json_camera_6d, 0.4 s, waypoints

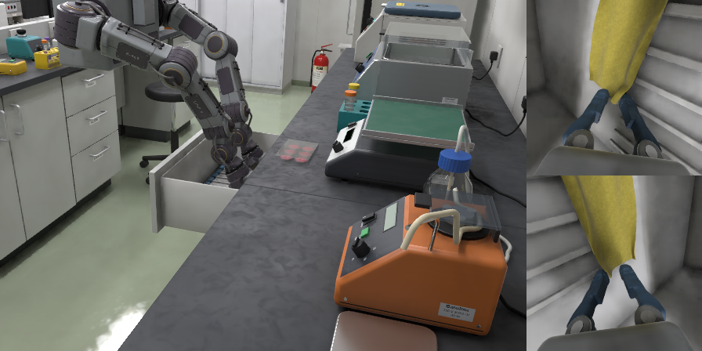R -20 82 1457, 50 84 21, 82 -38 -42, 16. L 20 24 1587, 51 84 21, -82 39 42, 16. Base. Camera 1343, 4 -91 -41
{"right": {"position": [-0.020, 0.082, 1.457], "rotation": [0.269, -0.386, 0.882, 0.823, -0.383, -0.419], "gripper": 0.016}, "left": {"position": [0.020, 0.024, 1.587], "rotation": [-0.272, 0.386, -0.881, -0.819, 0.389, 0.423], "gripper": 0.016}, "base": [0.000, 0.000, 0.000]}

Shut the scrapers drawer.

{"right": {"position": [-0.039, 0.035, 1.442], "rotation": [0.269, -0.390, 0.880, 0.846, -0.342, -0.410], "gripper": 0.016}, "left": {"position": [0.002, -0.023, 1.572], "rotation": [-0.271, 0.384, -0.883, -0.845, 0.343, 0.409], "gripper": 0.016}, "base": [0.000, 0.000, 0.000]}
